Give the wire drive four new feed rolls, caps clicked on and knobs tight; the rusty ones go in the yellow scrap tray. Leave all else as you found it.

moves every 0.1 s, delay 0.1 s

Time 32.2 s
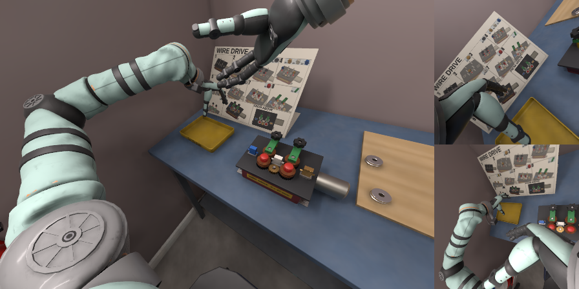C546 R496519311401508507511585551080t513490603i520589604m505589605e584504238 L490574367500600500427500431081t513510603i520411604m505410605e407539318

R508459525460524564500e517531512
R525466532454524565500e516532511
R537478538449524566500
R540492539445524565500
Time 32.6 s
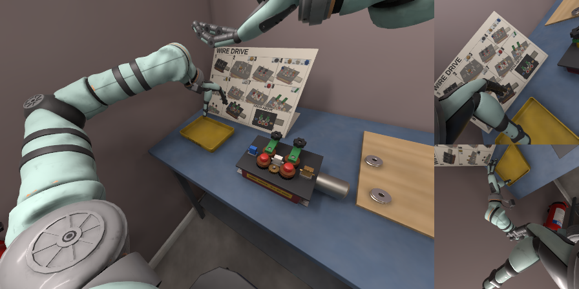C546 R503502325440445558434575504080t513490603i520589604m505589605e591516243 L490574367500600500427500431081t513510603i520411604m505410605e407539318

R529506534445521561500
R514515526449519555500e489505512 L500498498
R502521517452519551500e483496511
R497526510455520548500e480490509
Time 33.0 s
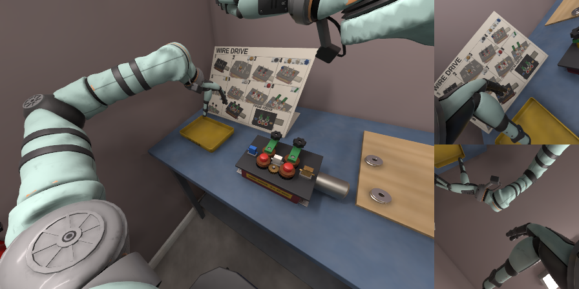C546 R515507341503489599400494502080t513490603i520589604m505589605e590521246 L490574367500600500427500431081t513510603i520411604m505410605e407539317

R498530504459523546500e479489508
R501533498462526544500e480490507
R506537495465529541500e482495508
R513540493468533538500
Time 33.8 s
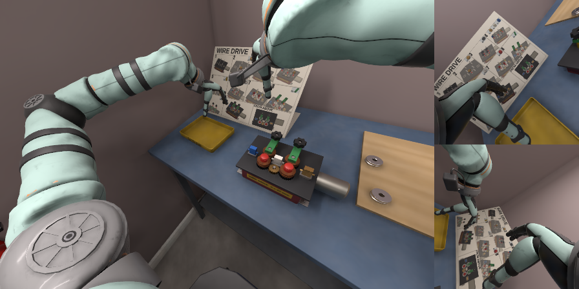C546 R524544337512591538500461592080t513490603i520589604m505589605e579519253 L490574367500600500427500431081t513510603i520411604m505410605e408539318

R516528480484532515500e494510508
R514523480486529511500e495510507
R512518482488525507500e494507506
R510514484491521504500e494506505
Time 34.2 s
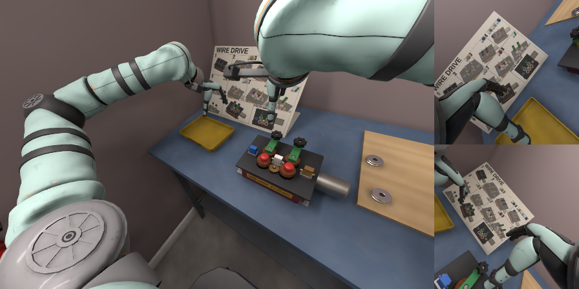C546 R530556328502599512548488587080t513490603i520589604m505589605e577522255 L490574366500600500427500431081t513510603i520411604m505410605e407539317

R508510485493518503500e495506505
R507508488494515502500e496507505
R506504491496511500500e496505504
R504503493497507500500e497506504
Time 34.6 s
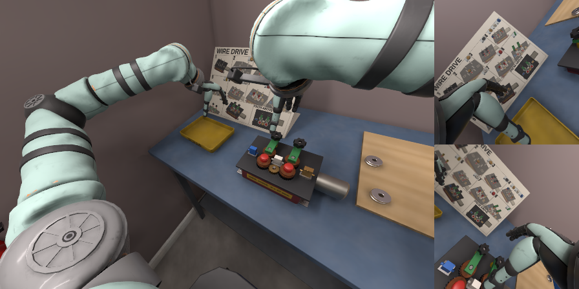C546 R534561323500600502569499573080t513490603i520589604m505589605e576525257 L490574367500600500427500431081t513510603i520411604m505410605e408539318

R502501495498504500500e498503502
R501499497499502500500e498503502
R500498497500501500500e498502502
R500499498
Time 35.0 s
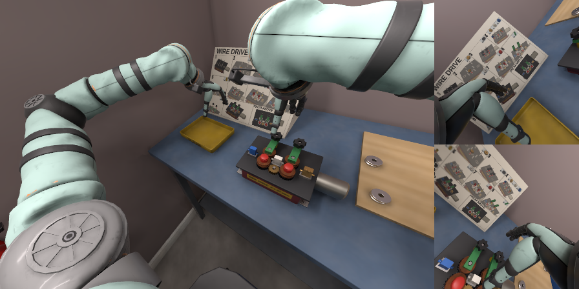C546 R534562322500600500573500569080t513490603i520589604m505589605e575526258 L491574367500600500427500431081t513510603i520411604m505410605e408539318

hold
hold
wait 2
R501497497
R501497497
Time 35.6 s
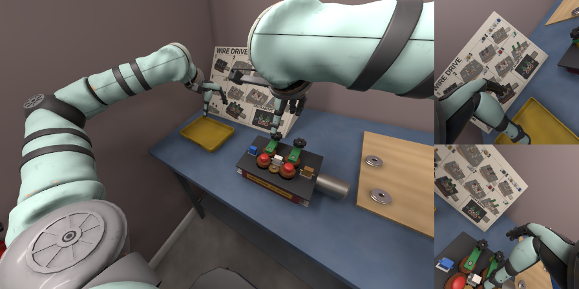C546 R534562322500600500573500568080t513490603i520589604m505589605e575525258 L490574367500600500427500431081t513510603i520411604m505410605e407539318

hold
R500498498
hold
Rt500501500i500496501m500498500
R501499503500501500500t500507501i500490501m500493500
R501500509500503500500t500512501i500486501m500488500
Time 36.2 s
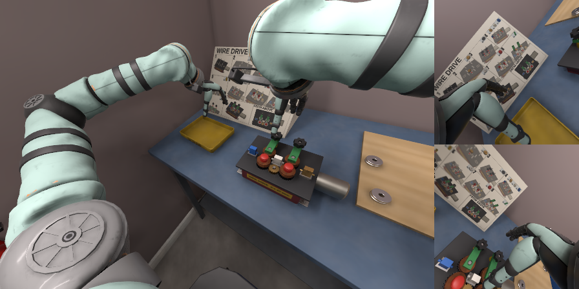C546 R534562321500600500573500568080t513490603i520588605m505589605e575525257 L490574367500600500427500431081t513510603i520411604m505410605e408539318

R502507516500506500500t500515501i500488500m500488500
R502515522501507500500t500513500i500489500m500488500
R502521518501507499500t500510500i500496500m500489500
R501523509501507499500i500495500m500495500
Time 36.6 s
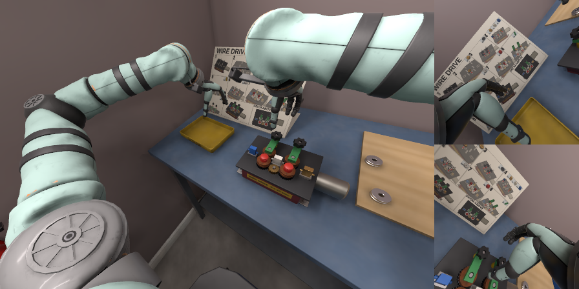C546 R535565329500600500578501562057t513505605i520572605m505575605e570529261 L490574367500600500427500431081t513510603i520411604m505410605e408539318

R501518502501506500500t500501500i501500500
R501510499501504500500t500509499i500495499m500497499
R500504498501502500500t500501500i500499500m500499500
R500500498500501500500t500508499i499495499m500495499
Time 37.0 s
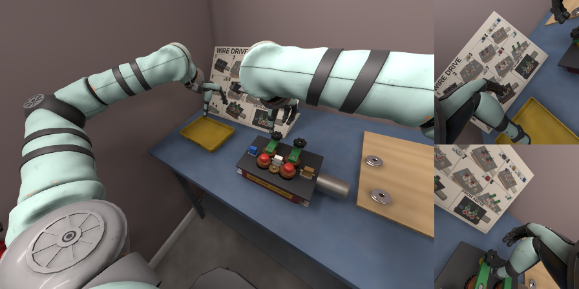C546 R536574332500600500583500555046t513511604i520569605m505570605e567532263 L490574366500600500427500431081t513510603i520411604m505410605e407539317

Rt500497500i500501500m500499500
Ri500501500
hold
hold
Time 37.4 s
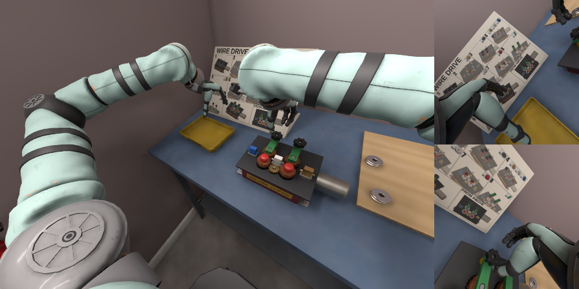C546 R536574332500600500584500555041t513513604i520567605m505567605e567533263 L490574367500600500427500431081t513510603i520411604m505410605e408539318

hold
R501503499
R501509499
R500512499
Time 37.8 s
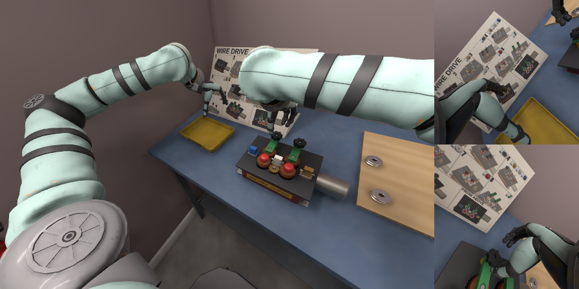C546 R536576332500600500584500555043t513511604i520568605m505567605e567533263 L490574367500600500427500431081t513510603i520411604m505410605e408539318

R500513498
R500512498
R500508498
R500503498
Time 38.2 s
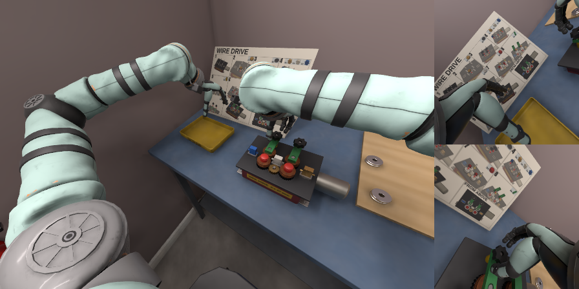C546 R536582332500600500584500555043t513511604i520568605m505567605e567536264 L490574367500600500427500431081t513510603i520411604m505410605e407539318

Re500506501
hold
hold
Rt500503500i500497500m500498500
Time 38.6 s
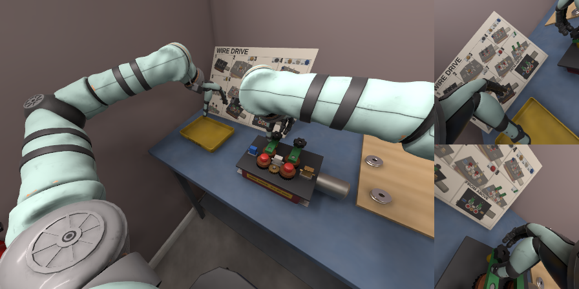C546 R536582332500600500584500555043t513511604i520568605m505567605e568538264 L490574367500600500427500431081t513510603i520411604m505410605e407539318

R501498498t500509500i500492500m500492500
Rt500512500i500488500m500489500
Rt500511500i500489500m500489500
Rt500506499i500498499m500498499
Rt501515496i499496498m500497498
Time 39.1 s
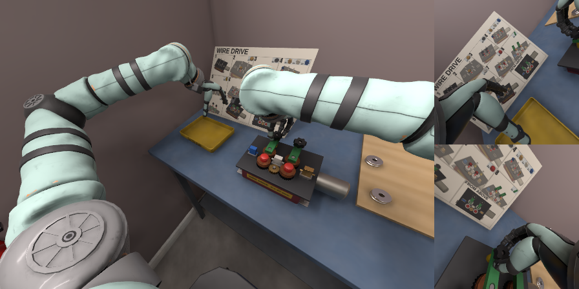C546 R536582332500600500584500555025t513519605i520557605m505557605e568538264 L490574367500600500427500431081t513510603i520411604m505410605e408539318

Rt503525491i499491497m500493496
Rt503526490i499489497m500491496
R502498499501497500500t503527490i498486496m499488496
R502498500501480501500i498486496
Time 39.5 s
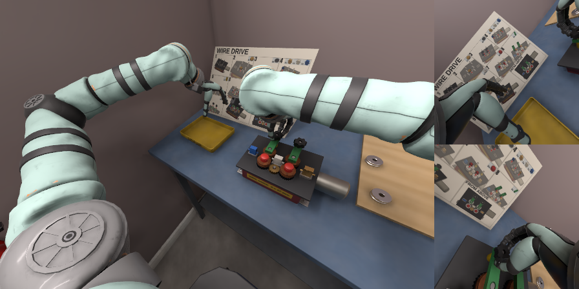C546 R536582332500600500583500555022t513522604i520557605m505557604e568538264 L491574367500600500427500431081t513510603i520411604m505410605e408539318

R502498500500462501500
R502498499500455500500t503527489
R501499499501453500500t503528489
R500499499501453500500
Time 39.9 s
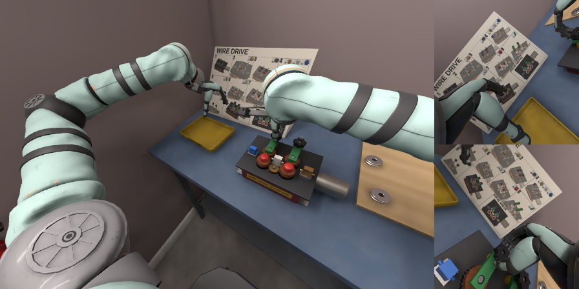C546 R535582332500600500542500591021t514522604i520556605m504555604e580546261 L491574367500600500427500431081t513510603i520411604m505410605e408539318

R501499499501453500500
R501499499500453500500
R500498499500456500500
R500498499501473501500
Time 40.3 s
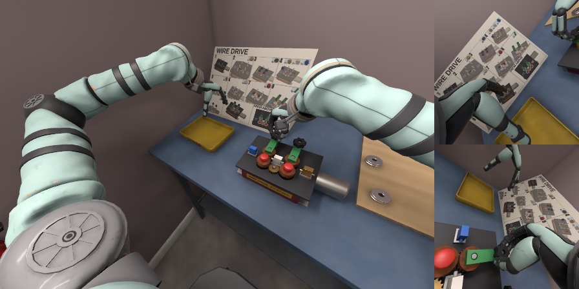C546 R535582332500600500472500596021t514522604i520557605m504555604e589558256 L490574367500600500427500431081t513510603i520411604m505410605e407539318

R500499499501490501500t501527489m501490496
hold
hold
Rt500521493i498490497m500492497
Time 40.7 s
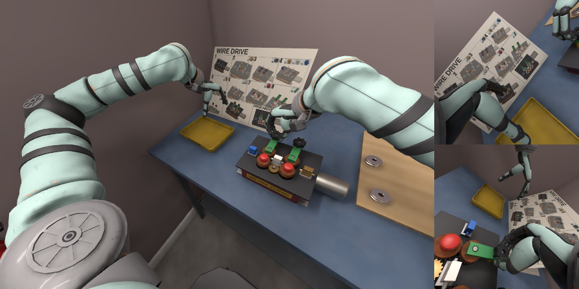C546 R535582332500600501457499590021t514522604i520556605m505555604e590561256 L490574367500600500427500431081t513510603i520411604m505410605e407539318

Rt500507498i499497499m500497499
Rt500499500i500501500m499500500
Ri500501500m500501500
Rt500499500i500502500m500502500
Rt500499500i500502500m500503500
Rt500494500i500506500m500507500
Rt500488500i500511501m500512501
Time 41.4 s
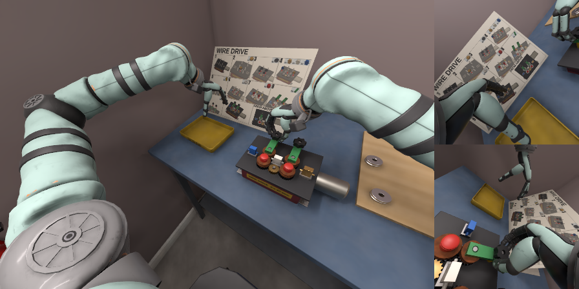C546 R535582332500600501457499590028t514518604i520559605m505558604e590561256 L490574367500600500427500431081t513510603i520411604m505410605e407539318

Rt499484500i500516501m501516501
Rt499489500i500512500
hold
hold
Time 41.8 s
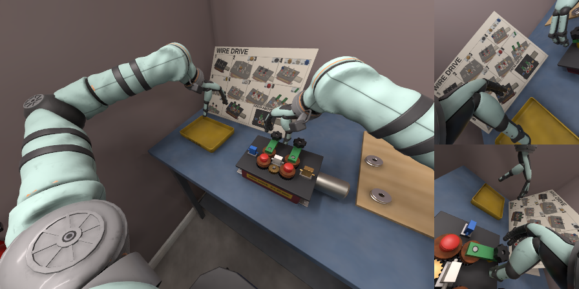C546 R535582332500600501457499590058t513504604i520575606m505574605e590561256 L490574367500600500427500431081t513510603i520411604m505410605e407539318

R501498498500504500500
R501498498500523500500
R500498498500543500500e493483506
R499498499500551500500
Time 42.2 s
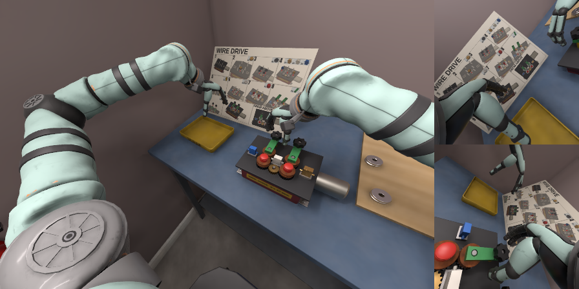C546 R536582332500600500471500596060t513503604i520576605m506575605e590559256 L490574367500600500427500431081t513510603i520411604m505410605e407539317

R499498500500549500500
R502497504501531500500
R507497509501511500500
R514499510
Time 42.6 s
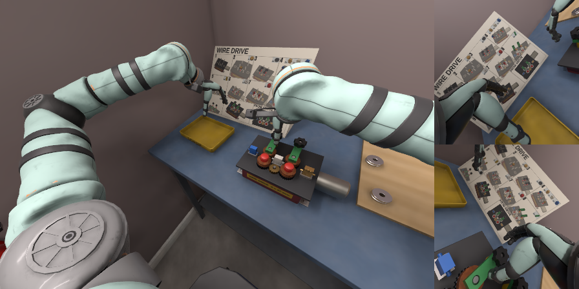C546 R536582333499600501537499593060t513503604i520576605m506575605e583549260 L490574366500600500427500431081t513510603i520411604m505410605e408539317

R518499510
R515498512
R509498515t500505501
R499498516t502506501
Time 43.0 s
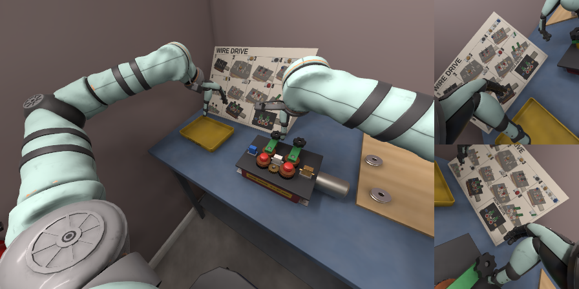C546 R542582339499600501537500593064t510499604i520576605m506575605e582550260 L490574367500600500427500431081t513510603i520411604m505410605e407539318

R490498514t504507501
R484498506
R482498497t508502500
R485498488t508498500
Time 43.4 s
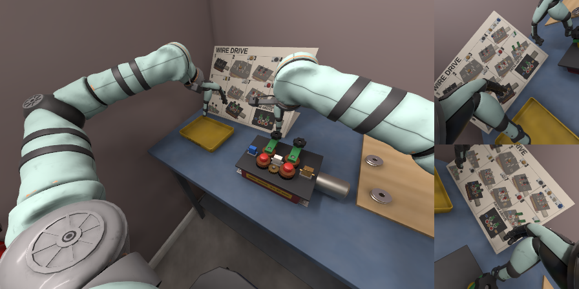C546 R539582344499600500537500593053t509510605i520576605m506575605e576550262 L490574366500600500427500431081t513510603i520411604m505410605e407539317

R490499482t507493500
R499499480t503487500
R508499482t497485500
R516499489t493487499
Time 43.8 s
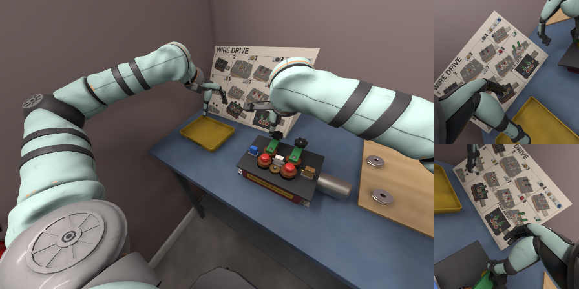C546 R537582338499600501537499593054t522508605i520576605m506575605e579549261 L490574366501600500427500431081t513510603i520411604m505410605e408539317

R519499498t492491499
R516499507t491498500
R510499514t490504500
R500499517t493508500
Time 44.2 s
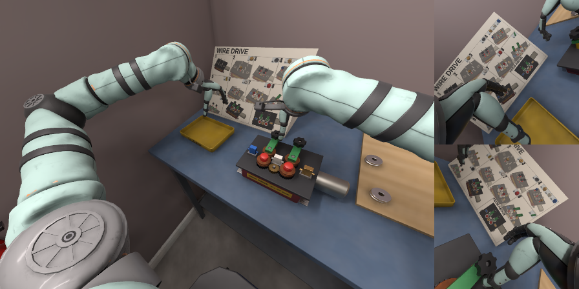C545 R542582338499600501537499593071t516492603i520576605m506575605e583550261 L491574367500600500427500431081t513510603i520411604m505410605e408539318

R491498515t498510501
R484497506t502508501
R481497497t507506501
R484498488t512502501
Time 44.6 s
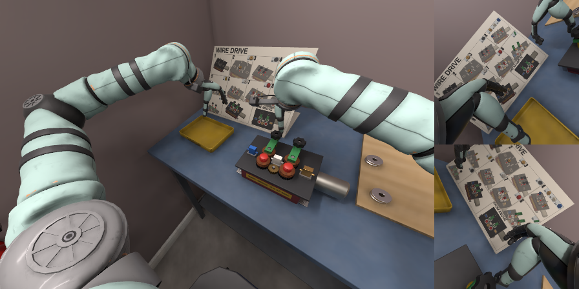C546 R539581344500600500537500593056t501507603i520576605m506575605e576550262 L490574366500600500427500431081t513510603i520411604m505410605e407539317

R488499482t514495501
R496500480t513485502
R503500481t511475502
R510501486t506467502
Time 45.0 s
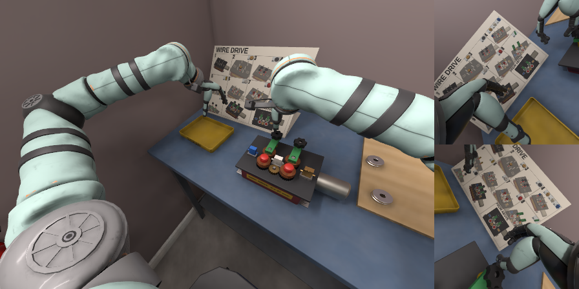C546 R537581338499600501537499593034t516529601i520576605m506575605e578549261 L490574366500600499427500431081t513510603i520411604m505410605e407538316

R514501493t500460501
R513502500t494456499
R509502506t490454496
R501502509t485456494
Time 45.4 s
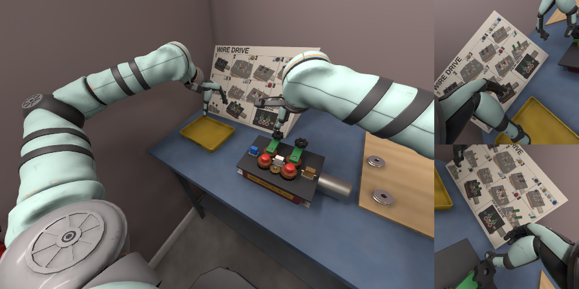C546 R542580339499600501538500592044t533519603i520576605m506575605e582549259 L490574366500600500427500431081t513510603i520411604m505410605e408538316

R493501508t477463492
R486500501t476471492
R483499493t478480492
R487497485t480489494
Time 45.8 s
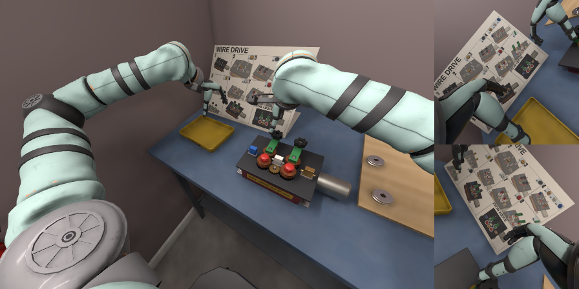C546 R538581343499600500538500592074t523489603i520576605m506575605e576549262 L490574366500600500427500431081t513510603i520411604m505410605e407538316

R494497481t483500497
R501499480t492511501
R505500481t503516505
R501500482t507515505
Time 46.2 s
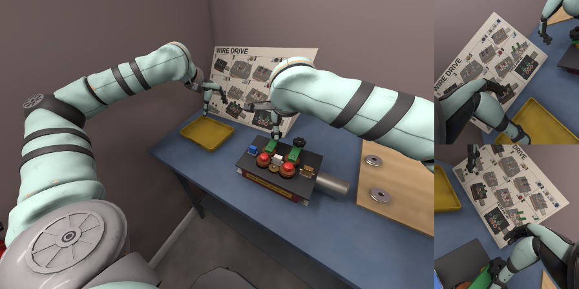C546 R536581337499600502537499593075t504488600i520576605m506575605e579550262 L490574366500600500427500431081t513510603i520411604m505410605e407539318

R496499483t508511503
R496498488t504506500
Rt502503500
hold
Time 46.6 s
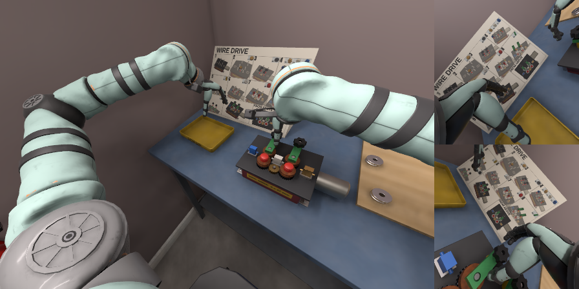C546 R536581332499600501537499593061t512502605i520576605m506575605e583549260 L490574366500600500427500431081t513510603i520411604m505410605e407539317

hold
hold
hold
R502498504499500499500
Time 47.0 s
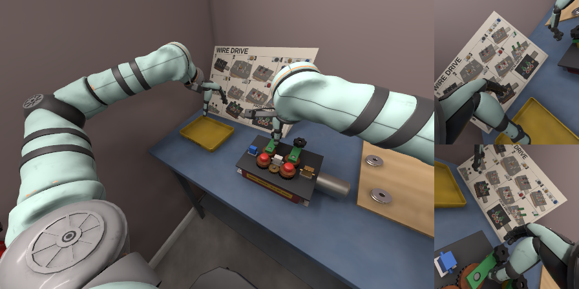C546 R536581332499600501537499593060t512503605i520576605m506575605e583549260 L490574366500600500427500431081t513510603i520411604m505410605e407539317

R505498510
R512498511
R517499510
R515499512
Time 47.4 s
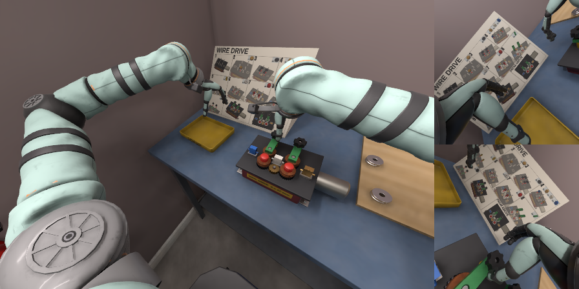C546 R539581336500600499537500593064t513499604i520576605m506575605e582549260 L490574366500600500427500431081t513510603i520411604m505410605e408539317

R511498515t500506501
R500499517t502508501
R490499514t504508501
R484498506t507507501
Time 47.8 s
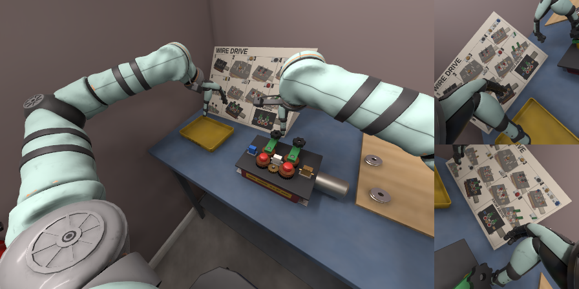C546 R542581343500600499537501593062t506501604i520576605m506575605e578550262 L490574367500600500427500431081t513510603i520411604m505410605e407539318

R481498498t511505501
R484499489t511499500
R491499482t507494500
R500499480t503491500
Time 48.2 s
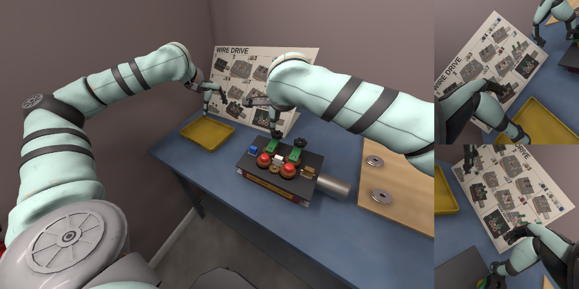C546 R536581341500600500537500593050t517513604i520576605m506575605e575549263 L490574366500600500427500431081t513510603i520411604m505410605e407539317

R509498482t498489500
R516498490t494490500
R519499499t493492499
R516499507
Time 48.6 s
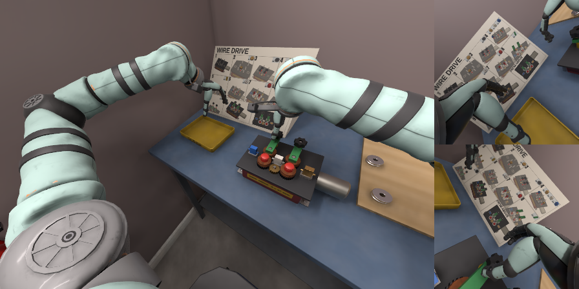C546 R539581337500600500537500593066t522497604i520576605m506575605e581550261 L491574366500600500427500431081t513510603i520411604m505410605e408539318

R511498514t491505500
R502498518t491511501
R492499516t498512501
R484499507t503510501
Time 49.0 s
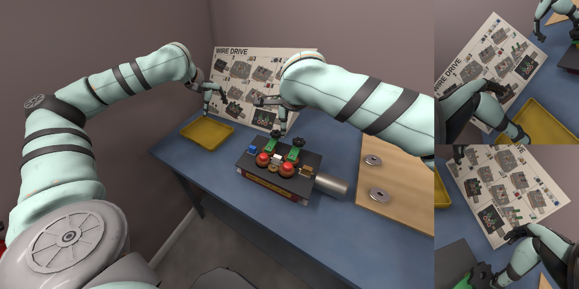C545 R542581343500600499536501593065t506498603i520576605m506575605e578550262 L490574367500600500427500431081t513510603i520411604m505410605e407539318

R481498498t507507501
R483498488t510502501
R489498481t510495501
R499499480t508486501
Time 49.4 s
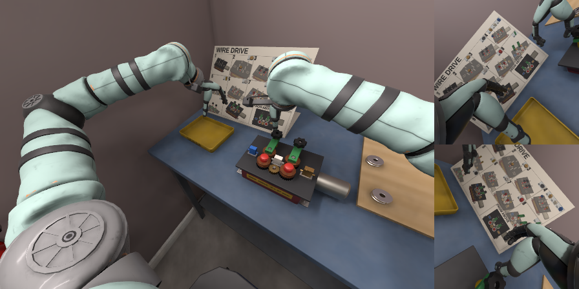C546 R536581342500600500537500593044t511519603i520576605m506575605e575549263 L490574366500600500427500431081t513510603i520411604m505410605e407539317

R508500481t502481501
R516500488t495479500
R520499497t493483499
R518499507t490492499
